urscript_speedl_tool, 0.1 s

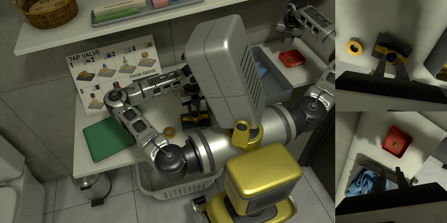R 459 780 1019, 5 99 16, 82 5 -57, 26. L -1 844 713, 0 100 0, 95 0 31, 26. Base. Camera 931, -10 76 64, 99 14 0

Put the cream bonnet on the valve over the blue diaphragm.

speedl(in_tool([0.000, 0.000, 0.000, 0.00, 0.00, 0.00]), a=5) # right
rq_move(195) # right
speedl(in_tool([0.067, -0.151, -0.068, 0.00, 0.00, 0.00]), a=5) # left
rq_move(195) # left
set_base([0.000, 0.000, 0.00])
